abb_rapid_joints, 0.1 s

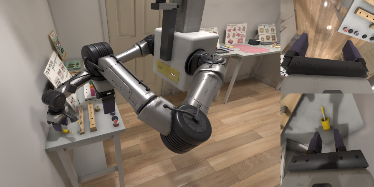R joints 74 6 -79 45 66 -84 80, 688 -71 49, 8 -7 -99, 65 76 0, 34. L joints 82 35 -61 106 90 -115 69, 494 164 285, 0 0 -100, 0 -100 0, 94. Torso joints 374. Base. Camera 590 616 601, -40 -74 -53, -88 47 0
T_ROB_R: MoveAbsJ [74.3,5.6,-79.2,45.5,66.2,-84.4,79.9], vmax, fine, tool0;
T_ROB_R: g_MoveTo 34.1;
T_ROB_L: MoveAbsJ [81.6,35.3,-60.8,106.2,90.0,-115.2,69.1], vmax, fine, tool0;
T_ROB_L: g_MoveTo 94.0;
Set_torso [373.9];
Set_base [0.0,0.0,0.0];

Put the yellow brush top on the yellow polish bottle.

T_ROB_R: MoveAbsJ [74.0,5.4,-79.2,45.1,66.0,-84.0,79.7], vmax, fine, tool0;
